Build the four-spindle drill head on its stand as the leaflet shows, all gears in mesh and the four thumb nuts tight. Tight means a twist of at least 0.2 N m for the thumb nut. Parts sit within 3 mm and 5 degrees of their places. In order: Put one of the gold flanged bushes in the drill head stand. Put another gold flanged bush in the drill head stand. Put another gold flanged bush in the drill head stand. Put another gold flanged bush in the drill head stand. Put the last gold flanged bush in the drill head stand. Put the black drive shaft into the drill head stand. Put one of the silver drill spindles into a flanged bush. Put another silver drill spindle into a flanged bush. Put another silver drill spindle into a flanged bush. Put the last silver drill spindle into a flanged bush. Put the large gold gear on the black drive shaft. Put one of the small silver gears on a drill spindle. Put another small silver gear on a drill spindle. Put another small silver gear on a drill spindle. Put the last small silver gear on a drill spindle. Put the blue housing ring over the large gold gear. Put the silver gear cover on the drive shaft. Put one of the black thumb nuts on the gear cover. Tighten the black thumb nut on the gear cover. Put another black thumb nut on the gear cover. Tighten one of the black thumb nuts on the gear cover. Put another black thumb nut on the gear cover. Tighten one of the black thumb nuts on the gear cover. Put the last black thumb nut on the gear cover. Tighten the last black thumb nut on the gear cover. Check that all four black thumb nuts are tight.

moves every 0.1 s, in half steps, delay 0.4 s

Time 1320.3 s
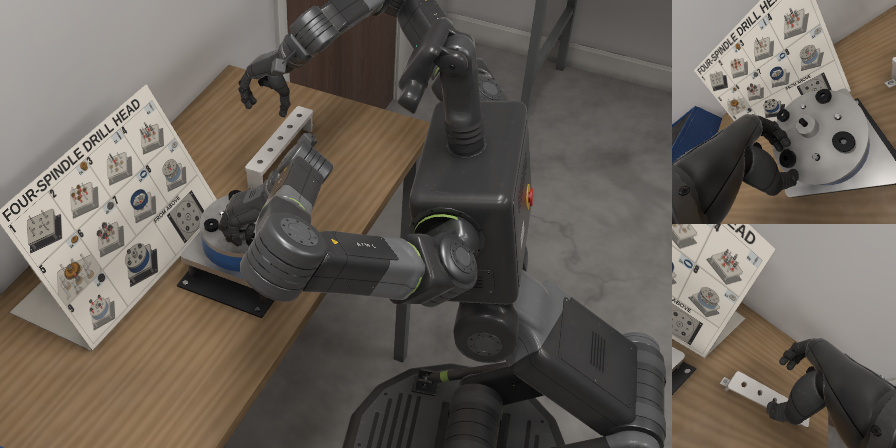C543 R462804655500600499411500546059t515510624i524584625m506584625r490540566l479539560e530767708 L459818574500600500599500485036t516478624i524428625m506427626r490460566l479461559e480748493

L502498499500484500500
L502498499500490500500
hold
hold
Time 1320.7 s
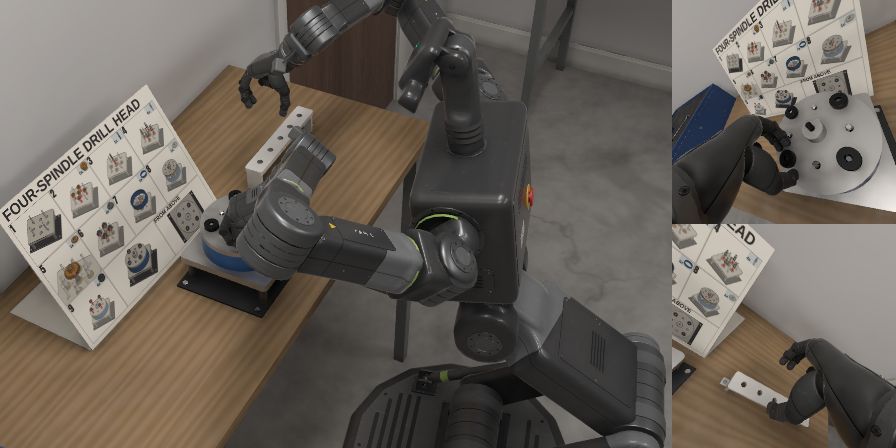C543 R462804655499600499411500546059t515510624i524584625m506584625r490540566l479539560e530767708 L459818574500600500600500507036t516478624i524428625m506427626r490460566l479461559e479744500

Lt499498500i500501500m500503499
Lt499495500i500504500m500506499
hold
Lt500496500i500504500m500504500
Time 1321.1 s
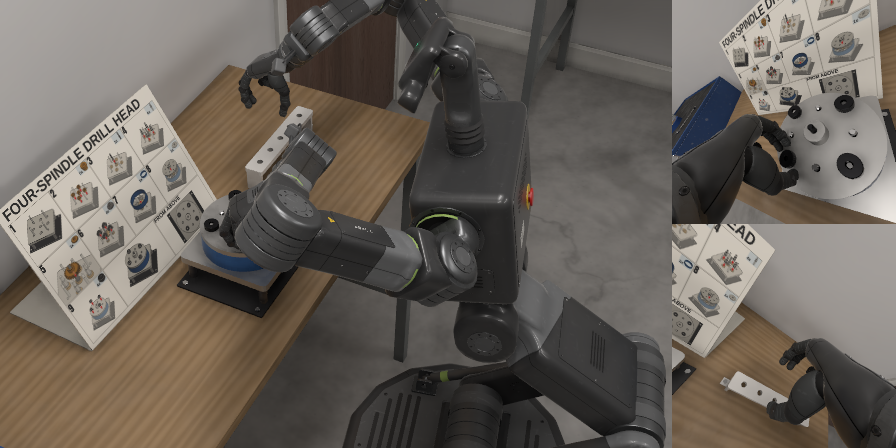C543 R462804655500600499411500546059t515510624i524584625m506584625r490540566l479539560e530767708 L459818574500600500599500513036t516478624i524428625m506427626r490460566l479461559e478743502

Lt500496500i500504500m500504500
Lt500501500i500504500m500504500
Li500504500m500504500
Li500504501m500504501
Li500504500m501502500
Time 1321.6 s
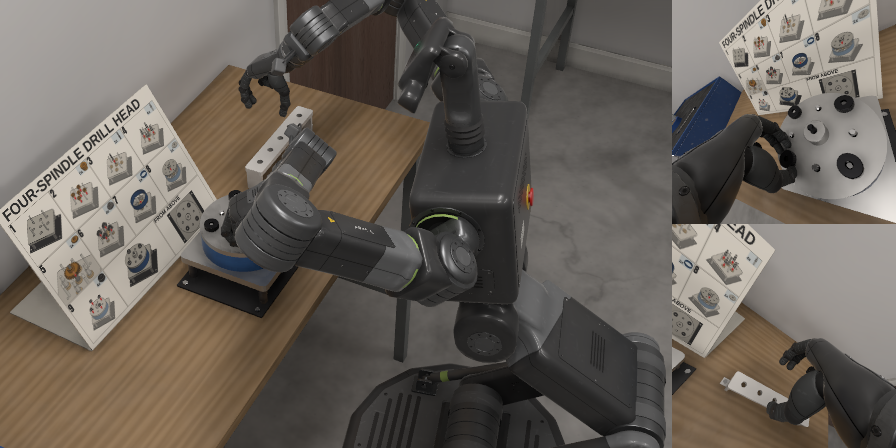C543 R462804655500600499411500546059t515510624i524584625m506584625r490540566l479539560e530767708 L459818574500600500599500513027t515474624i524432625m506433625r490460566l479461559e478743502

Li500505500m501499500
Lt500498500i500502500m500501500
Lt501485497i499507498m499508498r500499498l500500499
Lt503473491i498513495m499514494r500500497l500500498
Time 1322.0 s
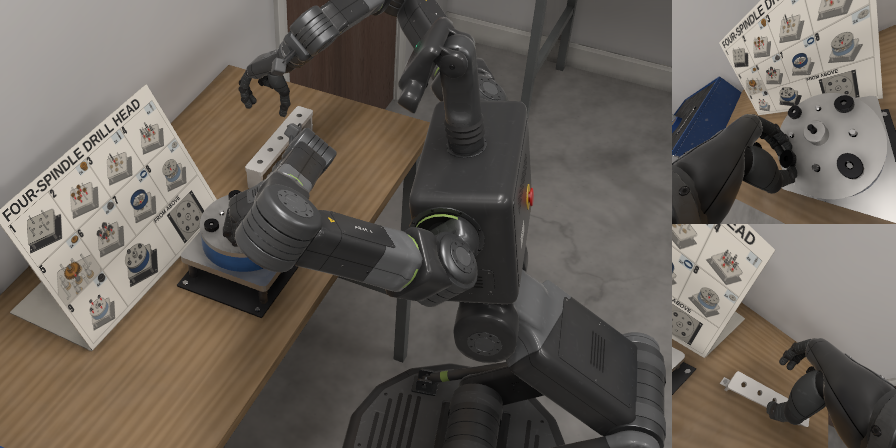C543 R462804655500600499411500546059t515510624i524584625m506584625r490540566l479539560e530767708 L459818574500600500599500513024t515475624i524436625m506437625r490460566l479461559e478743502

Lt503472490i497515494m499514493r500500497l501500497
Lt503472490i497516494m500515493r500500497
Lr500500497l501500497
Lr500500497
Lt503469488i496517494m498516493r500500497l500500498
